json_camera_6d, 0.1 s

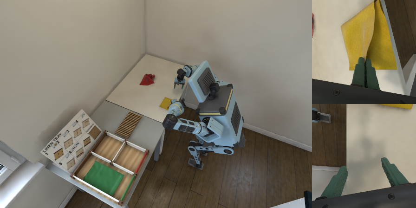R 247 -181 1863, -4 64 77, -99 -12 4, 70. L 153 15 1728, -35 6 93, 36 93 8, 2. Base. Camera 2191, 4 -64 -77
{"right": {"position": [0.247, -0.181, 1.863], "rotation": [-0.117, 0.762, -0.637, -0.992, -0.116, 0.043], "gripper": 0.070}, "left": {"position": [0.153, 0.015, 1.728], "rotation": [0.862, -0.366, 0.350, 0.362, 0.929, 0.081], "gripper": 0.002}, "base": [0.000, 0.000, 0.000]}

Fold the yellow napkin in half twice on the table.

{"right": {"position": [0.247, -0.181, 1.863], "rotation": [-0.116, 0.762, -0.637, -0.992, -0.116, 0.043], "gripper": 0.070}, "left": {"position": [0.155, 0.020, 1.729], "rotation": [0.862, -0.368, 0.347, 0.359, 0.929, 0.093], "gripper": 0.000}, "base": [0.000, 0.000, 0.000]}
